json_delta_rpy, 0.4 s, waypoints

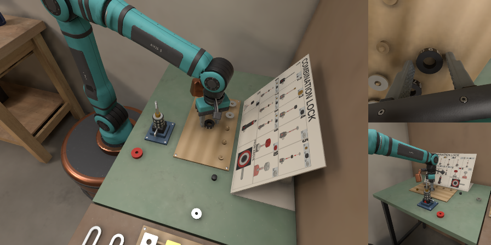R 536 -262 28, -1 0 -100, -98 -21 1, 50. Camera 406 -769 655, 4 63 -78, 100 -6 0

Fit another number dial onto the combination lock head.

{"arm": {"position": {"x": -1.0, "y": 0.0, "z": -3.7}, "rotation": {"roll": 0.3, "pitch": -0.3, "yaw": -0.5}, "grip": 0.29}}
